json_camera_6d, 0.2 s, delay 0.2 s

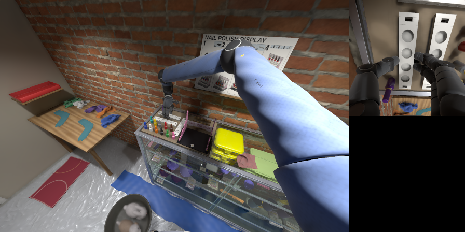R -45 -12 1001, 0 76 64, -43 58 -69, 35, tips 0 -30 176, 15 27 178, -15 27 178. Base. Head 0 40. Camera 1771, 0 -76 -65
{"arm": {"position": [-0.045, -0.012, 1.001], "rotation": [0.903, 0.275, -0.331, -0.430, 0.583, -0.689], "gripper": 0.035, "thumb": [0.000, -0.030, 0.176], "index": [0.015, 0.027, 0.178], "middle": [-0.015, 0.027, 0.178]}, "base": [0.000, 0.000, 0.000], "head": [-0.001, 0.701]}

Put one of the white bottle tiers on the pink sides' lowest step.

{"arm": {"position": [-0.046, -0.049, 0.960], "rotation": [0.903, 0.273, -0.331, -0.429, 0.581, -0.692], "gripper": 0.019, "thumb": [0.000, -0.015, 0.172], "index": [0.015, 0.015, 0.175], "middle": [-0.015, 0.015, 0.175]}, "base": [0.000, 0.000, 0.000], "head": [0.002, 0.701]}
